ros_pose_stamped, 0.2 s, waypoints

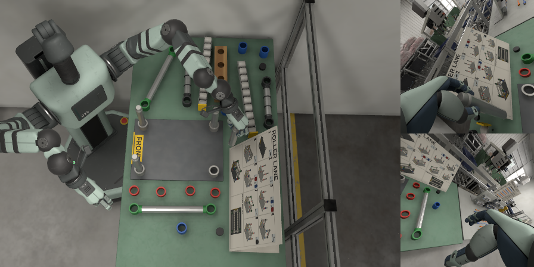R 483 -198 337, 0 3 -100, 100 5 0, 75, tips 13 -5 104, 20 80 106, 5 84 105, -9 33 55. L 604 310 253, 0 0 -100, -100 -10 0, 21, tips 13 -22 104, 20 -55 105, 5 -56 105, -9 -36 47. Base. Camera 914 -200 1656, -26 27 -93, 69 72 2
right_pose: {position: {x: 0.4830, y: -0.1982, z: 0.3369}, orientation: {x: -0.688, y: -0.726, z: -0.009, w: 0.012}}
right_gripper: {position: 0.0748}
right_thumb: {thumb_x: 0.0128, thumb_y: -0.0052, thumb_z: 0.1044}
right_index: {index_x: 0.0197, index_y: 0.0802, index_z: 0.1055}
right_middle: {middle_x: 0.0052, middle_y: 0.0842, middle_z: 0.1052}
right_ring: {ring_x: -0.0086, ring_y: 0.0334, ring_z: 0.0552}
left_pose: {position: {x: 0.6044, y: 0.3103, z: 0.2533}, orientation: {x: -0.740, y: 0.672, z: 0.002, w: 0.001}}
left_gripper: {position: 0.0206}
left_thumb: {thumb_x: 0.0125, thumb_y: -0.0221, thumb_z: 0.1043}
left_index: {index_x: 0.0204, index_y: -0.0549, index_z: 0.1053}
left_middle: {middle_x: 0.0053, middle_y: -0.0557, middle_z: 0.1053}
left_ring: {ring_x: -0.0087, ring_y: -0.0357, ring_z: 0.0467}
base: {forward: 0.0000, left: 0.0000, turn_left: 0.000}

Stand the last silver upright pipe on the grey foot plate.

right_pose: {position: {x: 0.4896, y: -0.1768, z: 0.3069}, orientation: {x: -0.642, y: -0.765, z: -0.034, w: 0.040}}
right_gripper: {position: 0.0622}
right_thumb: {thumb_x: 0.0128, thumb_y: -0.0002, thumb_z: 0.1044}
right_index: {index_x: 0.0198, index_y: 0.0768, index_z: 0.1056}
right_middle: {middle_x: 0.0052, middle_y: 0.0742, middle_z: 0.1052}
right_ring: {ring_x: -0.0086, ring_y: 0.0334, ring_z: 0.0551}
left_pose: {position: {x: 0.6124, y: 0.2609, z: 0.2433}, orientation: {x: -0.716, y: 0.698, z: -0.003, w: 0.004}}
left_gripper: {position: 0.0060}
left_thumb: {thumb_x: 0.0137, thumb_y: -0.0399, thumb_z: 0.0986}
left_index: {index_x: 0.0191, index_y: -0.0461, index_z: 0.1031}
left_middle: {middle_x: 0.0050, middle_y: -0.0457, middle_z: 0.1022}
left_ring: {ring_x: -0.0087, ring_y: -0.0365, ring_z: 0.0468}
base: {forward: 0.0001, left: 0.0003, turn_left: -0.001}
